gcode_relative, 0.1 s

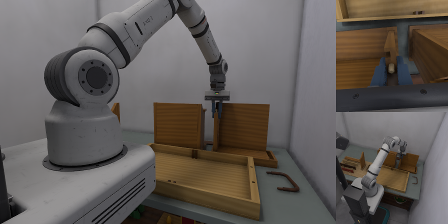R 649 -152 204, -4 -1 -100, -11 99 0, 16. Base. Camera -180 -320 343, 88 46 -15, 46 -89 -1

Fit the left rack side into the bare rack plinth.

G91 G1 X0.2 Y-0.1 Z-1.8 A0.0 B0.0 C0.0 S0.4
